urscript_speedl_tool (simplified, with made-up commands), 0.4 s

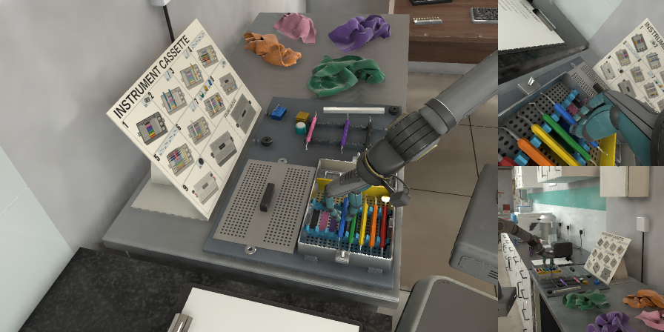R 119 599 500, 6 100 -4, -95 7 30, 5, tips 12 31 104, 17 48 105, 4 48 105. Base. Camera 642, -7 67 74, 99 11 0

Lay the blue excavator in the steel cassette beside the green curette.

speedl(in_tool([-0.001, 0.000, 0.010, 0.00, 0.00, 0.00]), a=5)
rq_move(255)
set_thumb([0.000, 0.000, 0.000])
set_index([0.000, 0.000, 0.000])
set_middle([0.000, 0.000, 0.000])
set_base([0.000, 0.000, 0.000])
